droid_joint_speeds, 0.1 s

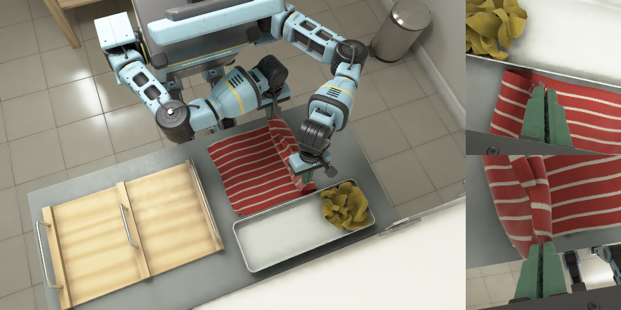R joints 126 -11 -81 91 -91 96 -78, 373 152 146, 16 5 -99, 0 -100 -5, 3. L joints 128 30 -90 84 84 -86 53, 629 164 160, 32 0 -95, 0 -100 0, 2. Torso joints 410. Base. Camera 828 -200 1205, -32 16 -94, 35 93 4

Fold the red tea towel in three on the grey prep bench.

[0.08, 0.12, 0.34, -0.06, 0.37, 0.15, -0.14, 0.99, 0.21, -0.18, 0.11, -0.21, 0.03, -0.24, -0.07, 1.00, -0.001, 0.000, 0.000, 0.00]
